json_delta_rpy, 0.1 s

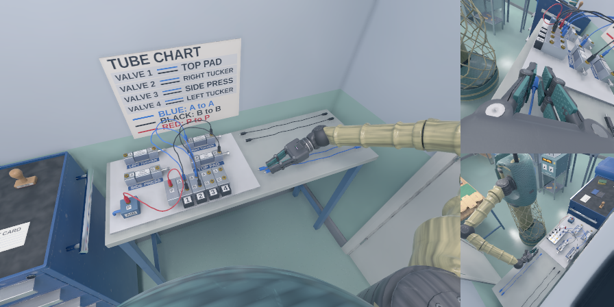R 621 -368 68, -6 91 -42, 99 10 8, 14. Base. Head -18 47. Camera 126 -27 764, 65 -21 -73, -31 -95 0

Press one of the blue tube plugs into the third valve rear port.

{"arm": {"position": {"x": -5.5, "y": 6.0, "z": 9.1}, "rotation": {"roll": -3.3, "pitch": -4.0, "yaw": 4.1}, "grip": 0.00}}
